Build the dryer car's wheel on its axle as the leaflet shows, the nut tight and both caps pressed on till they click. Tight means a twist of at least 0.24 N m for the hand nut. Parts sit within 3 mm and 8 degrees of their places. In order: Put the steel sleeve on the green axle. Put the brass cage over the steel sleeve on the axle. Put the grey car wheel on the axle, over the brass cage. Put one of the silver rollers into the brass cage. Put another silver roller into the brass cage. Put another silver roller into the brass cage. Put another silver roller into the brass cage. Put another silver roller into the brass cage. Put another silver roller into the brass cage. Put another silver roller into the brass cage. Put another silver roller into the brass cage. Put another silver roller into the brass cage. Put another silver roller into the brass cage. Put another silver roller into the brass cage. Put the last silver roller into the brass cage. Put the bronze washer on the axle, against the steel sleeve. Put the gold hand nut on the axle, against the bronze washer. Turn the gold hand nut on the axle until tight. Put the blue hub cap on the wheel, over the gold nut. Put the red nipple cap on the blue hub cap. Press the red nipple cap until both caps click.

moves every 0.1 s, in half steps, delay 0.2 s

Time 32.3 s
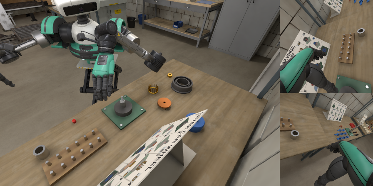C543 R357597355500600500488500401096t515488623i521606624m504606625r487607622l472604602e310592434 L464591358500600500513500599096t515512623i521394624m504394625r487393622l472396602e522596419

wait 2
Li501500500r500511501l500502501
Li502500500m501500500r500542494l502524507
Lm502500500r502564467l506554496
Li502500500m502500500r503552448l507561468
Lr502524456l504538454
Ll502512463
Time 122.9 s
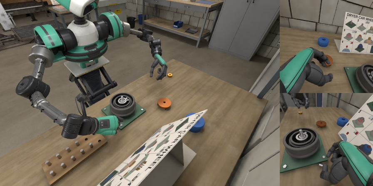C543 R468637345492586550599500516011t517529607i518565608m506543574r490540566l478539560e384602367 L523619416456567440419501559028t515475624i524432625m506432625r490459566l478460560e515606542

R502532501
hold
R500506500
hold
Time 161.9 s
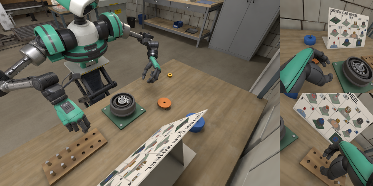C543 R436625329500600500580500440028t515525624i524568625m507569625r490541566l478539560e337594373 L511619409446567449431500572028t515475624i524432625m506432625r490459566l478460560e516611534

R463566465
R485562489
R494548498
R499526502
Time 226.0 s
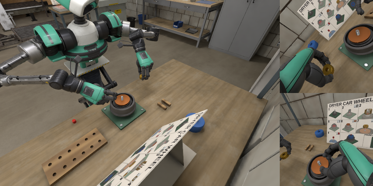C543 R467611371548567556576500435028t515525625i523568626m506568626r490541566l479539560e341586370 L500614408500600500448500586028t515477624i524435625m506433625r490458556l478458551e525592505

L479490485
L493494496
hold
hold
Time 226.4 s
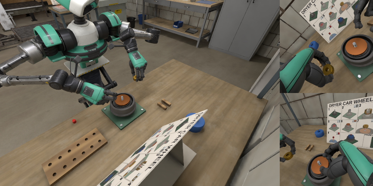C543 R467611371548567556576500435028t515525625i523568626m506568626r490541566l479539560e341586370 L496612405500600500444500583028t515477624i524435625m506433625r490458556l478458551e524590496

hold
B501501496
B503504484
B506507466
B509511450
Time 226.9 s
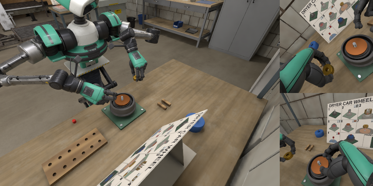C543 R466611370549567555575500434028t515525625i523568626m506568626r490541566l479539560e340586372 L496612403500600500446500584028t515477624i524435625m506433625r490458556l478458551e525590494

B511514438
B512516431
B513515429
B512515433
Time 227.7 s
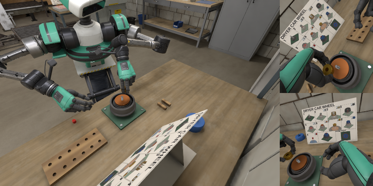C543 R440611356564567537550500413028t515525625i523568626m506568626r490541566l479539560e320586398 L479613378500600500476500597028t515477624i524435625m506433625r490458556l478458551e535590455

hold
hold
hold
hold
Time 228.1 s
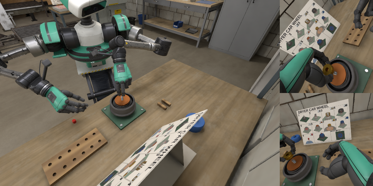C543 R438611355565567536548500412028t515525625i523568626m506568626r490541566l479539560e320586399 L477612376500600500477500597028t515477624i524435625m506433625r490458556l478458551e535590453

hold
hold
hold
R499514502 L501506504
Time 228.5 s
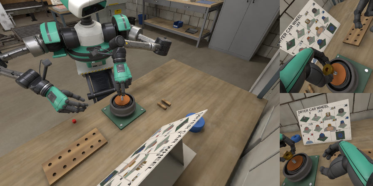C543 R438611355565567536548500412028t515525625i523568626m506568626r490541566l479539560e320586399 L478612377500600500477500597028t515477624i524435625m506433625r490458556l478458551e535590453

R501528503 L502514507
R501536504 L501518504
R501532503 L499516502
R499520502
hold
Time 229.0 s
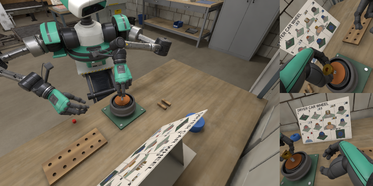C543 R439617356565567536548500412028t515525625i523568626m506568626r490541566l479539560e320587399 L478616377500600500477500597028t515477624i524435625m506433625r490458556l478458551e536592454

hold
hold
R500500500 L503504499
L503510497
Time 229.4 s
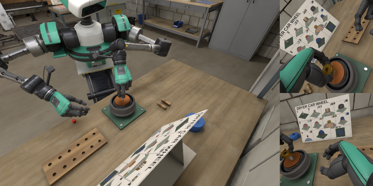C543 R438618356565567536548500412028t515525625i523568626m506568626r490541566l479539560e320588399 L478616377500600500477500597028t515477624i524435625m506433625r490458556l478458551e536592454

L503514497
L501514498
L500518500
L500520500
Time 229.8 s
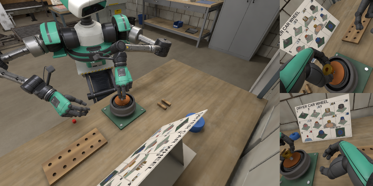C543 R438618356565567536548500412028t515525625i523568626m506568626r490541566l479539560e320588399 L478619377500600500477500597028t515477624i524435625m506433625r490458556l478458551e536593455

L500520500
L501518498
hold
hold
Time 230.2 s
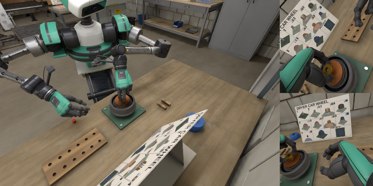C543 R438618356565567536548500412028t515525625i523568626m506568626r490541566l479539560e320588399 L478623377500600500477500597028t516477624i524435625m506434625r490458556l478458551e536595455

L501504498
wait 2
L500504500500530500500
L500504500500560500500
L499504502500578500500t502477494m499509497r500499500
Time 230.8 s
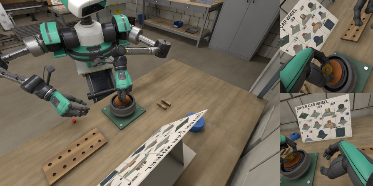C543 R438618356565567536548500412028t515525625i523568626m506568626r490541566l479539560e320588399 L478623377500600500483500599028t516477624i524436625m506434625r490458556l478458551e536595456

L500504500500580500500e517496533
L500504500500580500500
L500504500500578500500
L499504502499578502500
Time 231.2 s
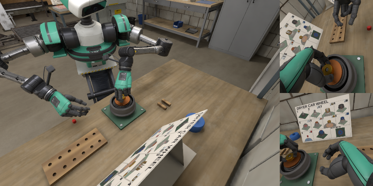C543 R438618356565567536548500412028t515525625i523568626m506568626r490541566l479539560e320588399 L478623377501600500530500595028t517477624i524435625m505434625r490457556l478458551e540594463

L499504502501580503500
L499504502502580501500
L499504502500580500500
L501504503500580500500t499478494i499510497m500508497
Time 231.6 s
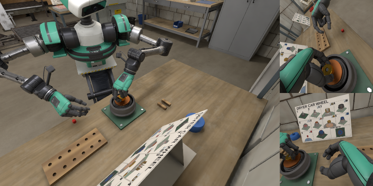C543 R438618356565567536548500412028t515525625i523568626m506568626r490541566l479539560e320588399 L478623377501600500579500561027t517477624i524435625m505434625r490457556l478458550e538596460

L501504503500580500500
L501504503502580501500
L501504503502576501500e466492449
L500502500500550500500
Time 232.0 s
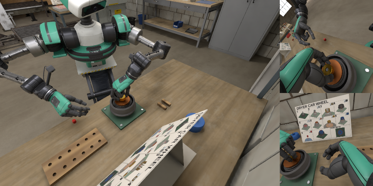C543 R438618356565567536548500412028t515525625i523568626m506568626r490541566l479539560e320588399 L478623378500600499598500518028t516477624i524435625m505434625r490457556l478458550e532597451

L500502500500522500500
hold
hold
hold
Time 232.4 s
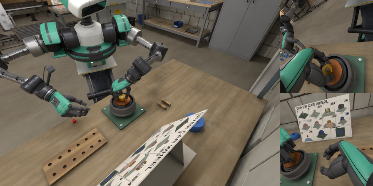C543 R438618356565567536548500412028t515525625i523568626m506568626r490541566l479539560e320588399 L478623378500600499599500489028t516477624i524435625m505434625r490457556l478458550e529596447

L500504500t500489498i499505499m500504499
Lt500499500i500501500m500501500
Lt500501500i500499500m500499500
Lt500501500i500498500m500498500
Lt500502500i500498500m500498500
Lt500502500i500497500m500497500
Lt499508500i500490500m500492500r500502503l500501503
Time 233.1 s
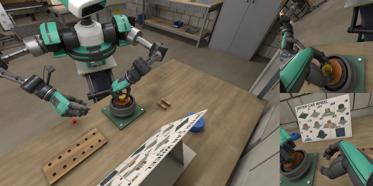C543 R438618356565567536548500412028t515525625i523568626m506568626r490541566l479539560e320588399 L478624378500600500599500488032t516479625i524433626m505431625r490457556l478458550e529596447

Lt499512500i500485500m500486500r500503504
Lt499513500i500484500m501485500r500502507l501502506
Lt500507500l500501503
Lr500500504
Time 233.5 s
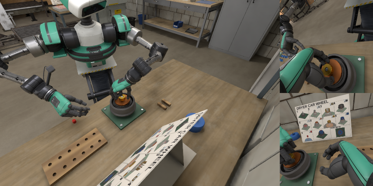C543 R438618356565567536548500412028t515525625i523568626m506568626r490541566l479539560e320588399 L478624378500600500599500488052t515488625i524421626m506421625r490459559l478459553e529596447

Ll500500502
L496498501r500500502
L489498501r500500502
L479496502l500500502
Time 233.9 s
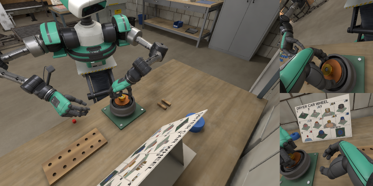C543 R439618356565567536548500412028t515525625i523568626m506568626r490541566l479539560e320588399 L477623378500600500599500488064t515493625i524414626m506414625r490460565l478461558e529596447

L470498503
L468500496500496500500
L476502482500486500500l501500501
L479500474500480500500t499495500
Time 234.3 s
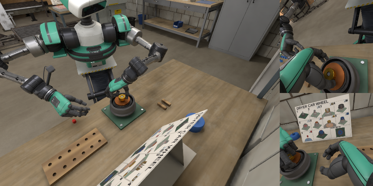C543 R439618356565567536548500412028t515525625i523568626m506568626r490541566l479539560e320588399 L473623378500600500599500489069t516498624i524414626m506414625r490460566l478461559e528596445

L474500475500478500500t497491500
L468500482499478502500t497489500
L465498491499476502500t500487500
L469496505500476500500t504487501
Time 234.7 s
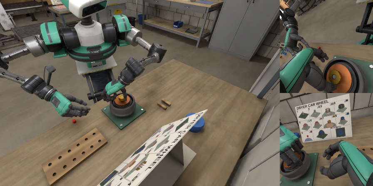C543 R439619355565567536548500412028t515525625i523568626m506568626r490541566l479539560e320588399 L468624372500600500600500506069t509498623i524414626m506414625r490460566l479461560e526596443

L476496516500476500500t508490501
L486498523500476500500t509494501
L500500525500476500500t510499501e528498532
L514502521499476502500t508503501
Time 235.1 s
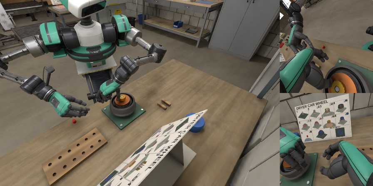C543 R438618356565567536548500412028t515525625i523568626m506568626r490541566l479539560e320588399 L463623375500600500598500521056t514485624i524414626m506414625r490460566l479461560e528597445

L523502514499476502500t504506500
L529504507500476500500t501508500
L534502500500476500500t498510500
L535502490500476500500t496511500
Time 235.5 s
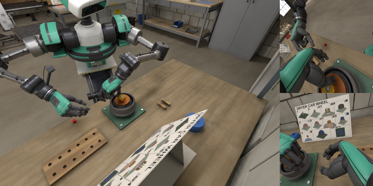C543 R438618356565567536548500412028t515525625i523568626m506568626r490541566l479539560e320588399 L467623378500600500594500535056t521484624i524414626m506414625r490460566l479461560e533597452

L533500481500476500500t493510500
L525500472498478499500t492508499
L519498466498478499500t490504499
L509500463500478500500t490500499
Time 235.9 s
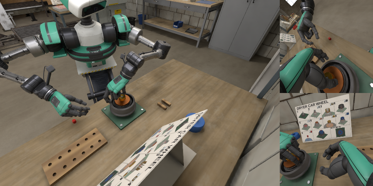C543 R439618356565567536548500412028t515525625i523568626m506568626r490541566l479539560e320588399 L473624375500600500586500550069t521498624i524414626m506414625r490460566l479461560e535596455

L497498463500478500500t492496500
L487498469498478499500t494494500
L481496475498478499500t498492500
L476496484498478499500t502491501
